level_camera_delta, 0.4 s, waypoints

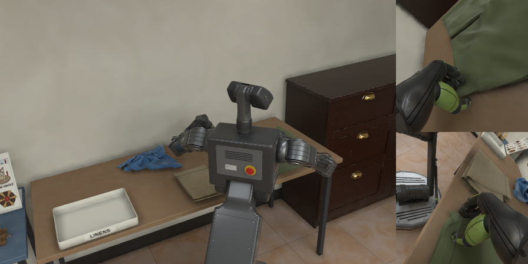R 283 1143 1701, 0 100 0, -92 0 -38, 44, tips 15 17 124, 21 77 125, 4 77 125, -13 77 122, -27 79 109. L 61 1144 2055, 0 100 0, -87 0 -49, 34, tips 15 -22 124, 21 -71 125, 4 -72 125, -12 -72 121, -27 -73 110. Base. Camera 1166, -3 45 89, 100 6 0

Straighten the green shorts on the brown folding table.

R500505500500500500501t500500500l500500500 L500505501500500500501t500500500i500500500m500500500r500500500l500500500 B500500500
